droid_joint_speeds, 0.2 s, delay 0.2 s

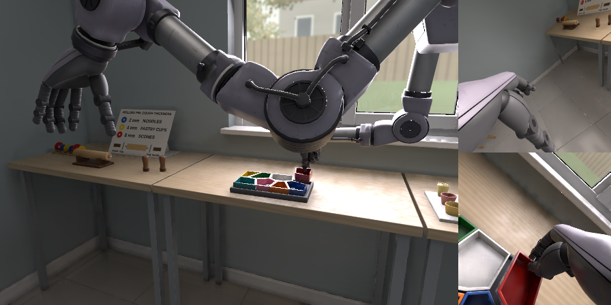R joints -3 8 88 -25 -80 84, 396 -414 76, 0 7 -100, 18 -98 -7, 0, tips 15 40 124, 21 54 125, 5 53 124, -12 43 56, -28 40 50. L joints 30 27 96 27 -89 3, 592 425 352, 0 0 -100, -100 0 0, 96, tips 15 12 123, 26 -105 124, 5 -106 125, -16 -106 122, -40 -102 103. Torso joints 677. Base. Camera 119 773 429, 46 -86 -23, -88 -47 -1

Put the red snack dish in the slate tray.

[0.01, 0.06, 0.01, 0.21, -0.01, 0.03, 1.00, 0.000, 0.000, 0.000, 0.000, 0.000, 0.000, 0.000, 0.000, 0.000, 0.000, 0.000, 0.000, 0.000, 0.000, 0.000, 0.00, 0.00, 0.00, 0.00, 0.00, 0.00, 0.00, 0.000, 0.000, 0.000, 0.000, 0.000, 0.000, 0.000, 0.000, 0.000, 0.000, 0.000, 0.000, 0.000, 0.000, 0.000, 0.000, 0.000, 0.000, 0.00]
